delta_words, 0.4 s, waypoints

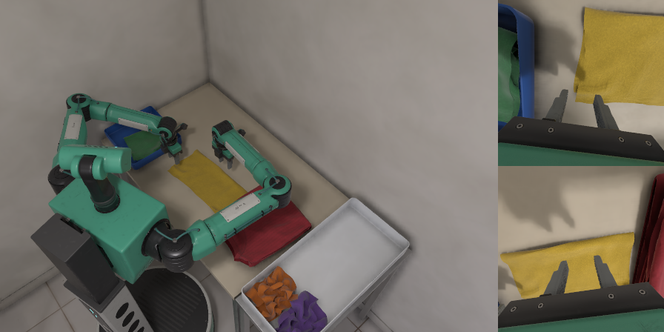R -107 1430 1132, 0 100 0, 70 0 -71, 45. L -350 1478 1196, 0 100 0, 64 0 -77, 45. Base. Camera 1543, 0 79 61, 100 0 0

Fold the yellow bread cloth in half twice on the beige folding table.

R left 1 near 15 ccw 7 close 4 L left 2 up 2 near 4 ccw 11 close 4 B500500500
